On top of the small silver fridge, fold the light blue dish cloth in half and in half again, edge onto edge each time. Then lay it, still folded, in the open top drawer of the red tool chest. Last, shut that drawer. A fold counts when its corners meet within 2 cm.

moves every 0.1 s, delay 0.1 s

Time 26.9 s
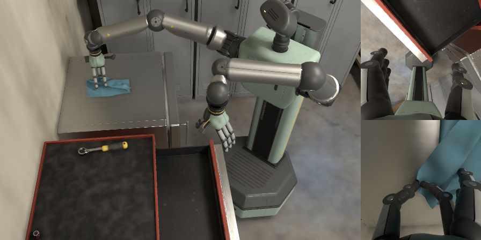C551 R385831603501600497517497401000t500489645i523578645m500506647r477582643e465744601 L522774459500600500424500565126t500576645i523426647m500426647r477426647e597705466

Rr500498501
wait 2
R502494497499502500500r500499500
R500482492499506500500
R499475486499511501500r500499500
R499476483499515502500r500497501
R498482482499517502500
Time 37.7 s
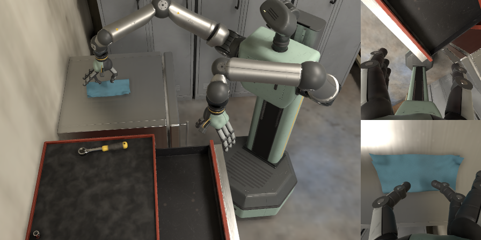C551 R396821582496600499402496482043t500469645i523603629m500529647r477603629e471729605 L522774460500600500424500565126t500576645i523426647m500426647r477426647e597705466

hold
hold
hold
R503498501
R503498501
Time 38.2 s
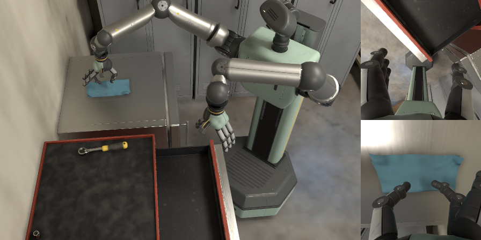C551 R396821582496600500402496482043t500469645i523603629m500529647r477603629e471729604 L522774459500600500424500565126t500576645i523426647m500426647r477426647e597705466

R502498501
hold
hold
R507499501500490500500t500498500m500501500
R512499501500479500500t500495500m500505500
R516499502501473500500t500494500
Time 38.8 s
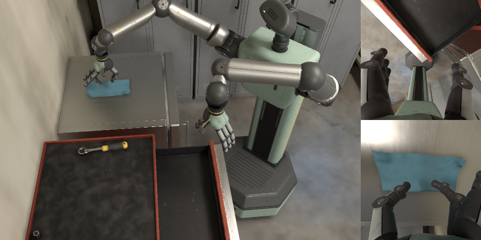C551 R398821583497600499406496467045t500468645i523603629m500531647r477603629e473728607 L522775459500600500424500565126t500576645i523426647m500426647r477426647e597705466

R518499502501469500500
R519498502501467500500
R519499502501467500500e509487504
R519499502501467500500m500501500
R518499502501468499500
